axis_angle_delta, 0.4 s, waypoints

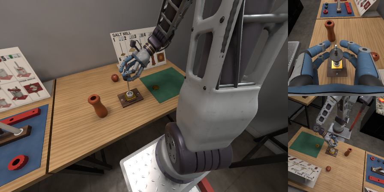R 694 46 189, 0 82 -57, 100 0 0, 22, tips 18 -21 145, 18 17 144, -18 26 146, -18 -25 146. Camera 299 153 483, 57 -31 -76, -48 -88 0

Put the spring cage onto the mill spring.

position: 0.0 0.0 -1.2; gripper: 2.2; thumb: 0.0 0.0 0.0; index: 0.0 0.0 0.0; middle: 0.0 -0.8 -0.3; ring: 0.0 0.8 -0.3
